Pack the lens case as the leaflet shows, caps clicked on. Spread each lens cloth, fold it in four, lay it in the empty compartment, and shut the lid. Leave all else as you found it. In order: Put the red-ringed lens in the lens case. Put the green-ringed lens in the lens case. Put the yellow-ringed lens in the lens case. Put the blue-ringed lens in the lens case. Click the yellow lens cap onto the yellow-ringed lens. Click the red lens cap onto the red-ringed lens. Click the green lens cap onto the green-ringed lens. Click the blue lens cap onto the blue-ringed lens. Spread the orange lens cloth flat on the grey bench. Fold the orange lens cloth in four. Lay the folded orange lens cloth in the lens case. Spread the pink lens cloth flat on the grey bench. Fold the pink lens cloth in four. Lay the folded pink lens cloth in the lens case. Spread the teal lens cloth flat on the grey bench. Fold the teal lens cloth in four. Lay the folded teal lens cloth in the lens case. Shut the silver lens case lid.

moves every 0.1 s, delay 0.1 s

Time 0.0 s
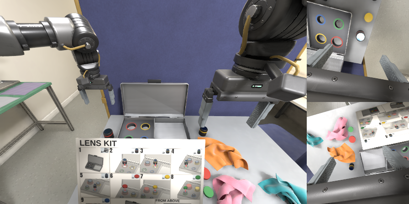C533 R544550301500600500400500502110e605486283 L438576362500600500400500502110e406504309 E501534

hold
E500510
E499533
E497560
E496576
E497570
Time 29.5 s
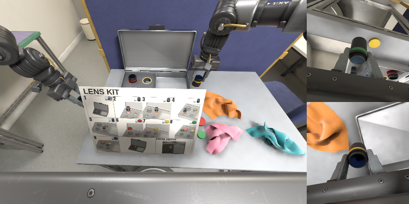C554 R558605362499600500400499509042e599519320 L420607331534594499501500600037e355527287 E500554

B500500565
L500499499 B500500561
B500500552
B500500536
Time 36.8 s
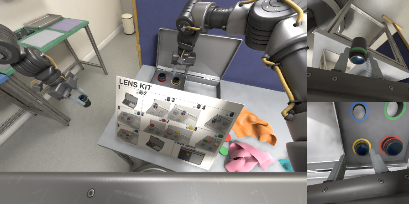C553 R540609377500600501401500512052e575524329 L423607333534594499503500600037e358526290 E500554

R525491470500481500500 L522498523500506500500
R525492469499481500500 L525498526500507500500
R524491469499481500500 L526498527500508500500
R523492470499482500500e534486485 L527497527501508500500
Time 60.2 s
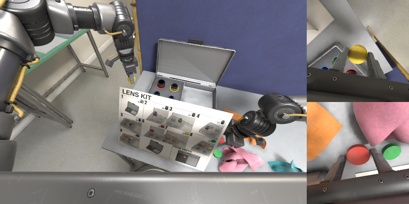C554 R584648298483599505470500405054e649553281 L470610369500600500462500593043e427522329 E500554

R500500500500500500490
R500500500500500500490
R500500500500500500490
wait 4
R501492500
R503482500
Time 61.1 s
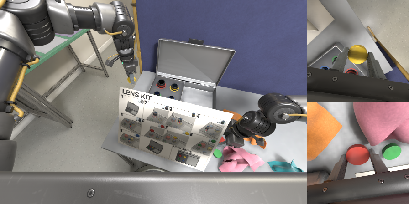C554 R584648298484599505470500405051e649553281 L470610369500600500462500593043e427522329 E500554

R505472500
R506467501
R507466507500502500500
R506468513500504500500
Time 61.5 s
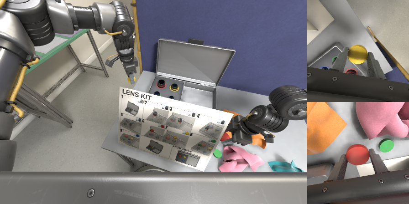C554 R586637299483598505470500405051e651548277 L470610369500600500462500593043e427522329 E500554

R505475524500509500500
R503480533500514500500e494483510
R502485540500517500500
R501487542500517499500
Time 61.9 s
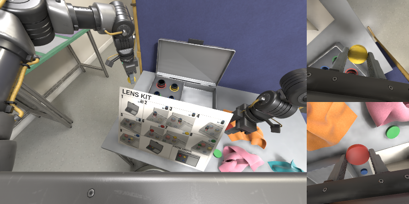C554 R588628309484598507457500410051e651542277 L470610369500600500462500593043e427522329 E500554

R497489540500517500500
R491491538500517500500
R482493535501517500500
R474495533501517500500
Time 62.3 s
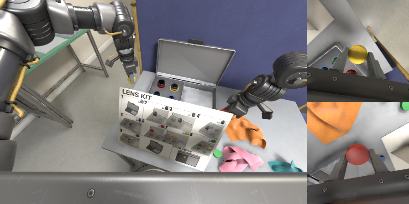C554 R585624326487598511435500424051e643537289 L470610369500600500462500593043e426522329 E500554

R469496531500517500500
R468496529500517500500e467491537
R467496529500517500500e466490535
R467496528501517500500e464491533
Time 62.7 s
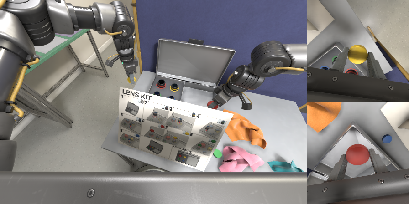C554 R575623336489599513421500438051e635534299 L470610369500600500462500593043e427522329 E500554

R467496528501517500500
R468496528501517500500
R468496528500517500500
R467496528500516500500
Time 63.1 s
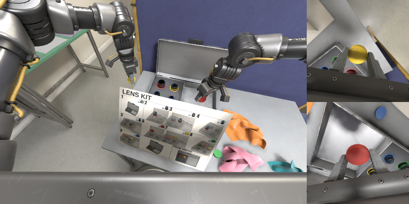C554 R561621349493598516408500461051e617532314 L470610369500600500462500593043e427522329 E500554

R466496528500516500500
R466496528500517500500
R467496528501517500500
R468497528501516500500e456499517
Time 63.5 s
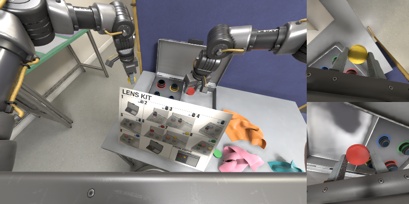C554 R548620360497599517402500483051e601531323 L470610369500600500462500593043e427522329 E500554

R467499528501514500500e455499515
R466499528500512500500
R466501528500510500500
R466503528501508500500
